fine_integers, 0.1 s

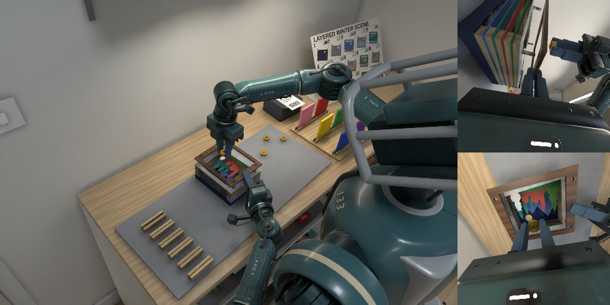R 538 -68 950, 0 1 -100, -100 4 0, 23. L 447 -68 905, 86 -52 0, 0 0 100, 5. Base. Camera 9 515 1694, 48 -55 -69, -73 -68 3
53785,-6762,95000,-21756,22587,52,2297,44660,-6847,90512,14160,8010,8024,475,0,0,0

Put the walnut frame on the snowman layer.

53781,-6769,95017,-21754,22587,51,0,44746,-6802,90408,14116,8028,8045,50,0,0,0
